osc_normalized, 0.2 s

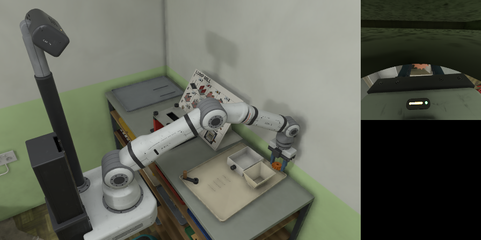R 737 -201 76, 0 0 -100, 10 -99 0, 47. Base. Camera -123 -750 1018, 42 68 -60, 85 -52 0

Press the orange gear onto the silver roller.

[0.000, 0.000, 0.000, 0.000, 0.000, 0.000, 0.32, 0.000, 0.000, 0.000]
